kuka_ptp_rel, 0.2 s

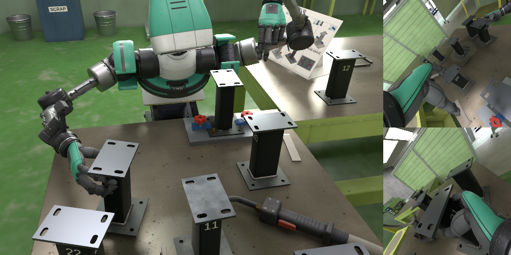R joints 94 58 -46 81 111 -36 46, 782 -249 169, 25 94 -24, 96 -27 -3, 70, tips 5 7 123, 19 93 127, 3 92 125, -13 92 121, -28 94 108. L joints 165 61 -78 102 105 -94 28, 523 211 345, 10 -3 -99, -93 36 -10, 96, tips 15 12 123, 24 -106 124, 7 -106 125, -10 -40 66, -21 -39 60. Torso joints 4. Base. Camera 1451 -189 722, -82 16 -55, 19 98 0

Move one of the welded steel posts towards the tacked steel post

R: PTP_REL {A1 -0.67, A2 -0.10, A3 0.24, A4 -0.14, A5 0.30, A6 0.23, A7 -0.69}
R: GRIP(55.1)
